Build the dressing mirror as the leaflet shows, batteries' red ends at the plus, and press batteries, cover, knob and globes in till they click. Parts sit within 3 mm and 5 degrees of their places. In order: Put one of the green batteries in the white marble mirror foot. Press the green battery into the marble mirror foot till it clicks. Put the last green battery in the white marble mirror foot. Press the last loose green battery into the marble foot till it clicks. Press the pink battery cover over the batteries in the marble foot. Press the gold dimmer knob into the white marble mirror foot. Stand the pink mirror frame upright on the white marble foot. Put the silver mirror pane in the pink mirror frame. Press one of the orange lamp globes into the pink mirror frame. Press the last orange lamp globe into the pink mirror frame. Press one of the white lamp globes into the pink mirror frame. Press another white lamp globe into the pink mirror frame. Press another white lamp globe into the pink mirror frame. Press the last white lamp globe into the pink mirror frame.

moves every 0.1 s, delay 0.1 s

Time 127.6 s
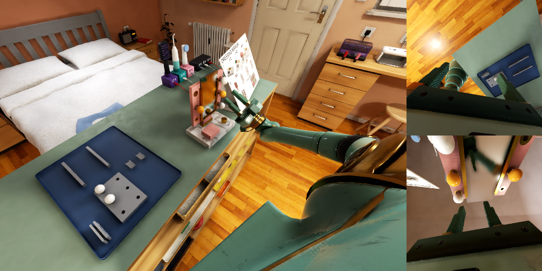C547 R524593386422456545442524422042e596581311 L377547241500600500489500599110e378522173 E464547

R457519444497478462500
R453520447496476460500
R457518455497479464505
R466513465498483470500
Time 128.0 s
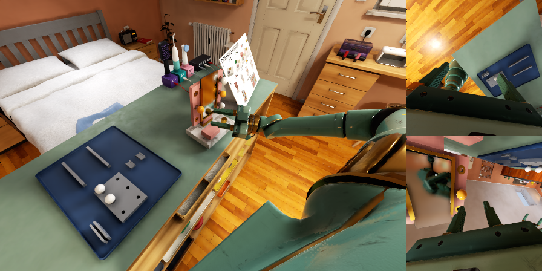C547 R506601364402505519485539409042e606561314 L377547241500600500489500599110e378522173 E464547

R473509472498485476497
R475506475498486478500
R475507476498486478500
R474507477498486478500
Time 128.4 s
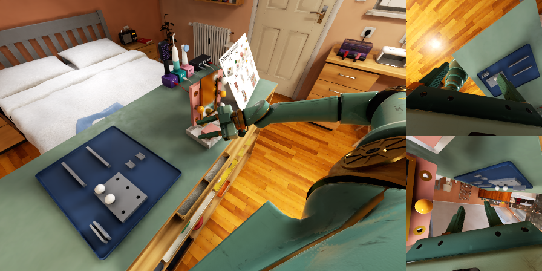C547 R494605352408538498517537409045e602555320 L377547241500600500489500599110e378522173 E464547

R475508479498486478500
R472511477497484475500
R463514471496480470500
R454515467496479469500
